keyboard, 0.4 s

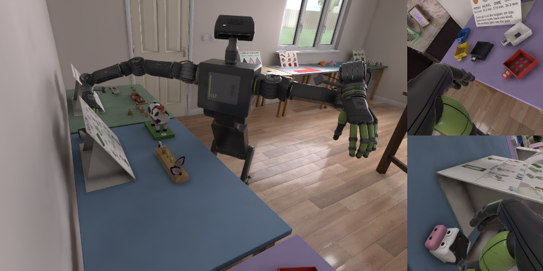R -603 550 1194, -29 91 -31, 73 0 -68, 55, tips 15 12 125, 24 81 126, 6 81 125, -10 40 66, -22 39 60. L 437 319 609, -1 100 -9, 9 9 99, 96, tips 15 12 123, 21 -106 124, 4 -106 125, -13 -107 122, -28 -104 102. Base. Camera 650, 3 46 89, 100 -6 0

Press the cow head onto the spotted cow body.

R> a4 f25 s11 q1 z21 thumb 0 -9 0 index 0 10 0 middle 0 11 1 L> d1 r1 w2
